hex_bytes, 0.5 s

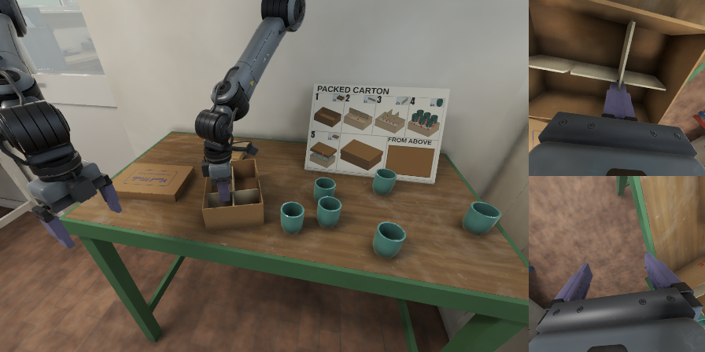R -361 352 355, 0 100 0, 42 0 91, 94. L -121 431 530, 0 100 0, 13 0 -99, 2. Base. Camera 484, -1 57 82, 100 2 0

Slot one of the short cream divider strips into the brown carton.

80080080080080080000080080185C800800800C9E800800800
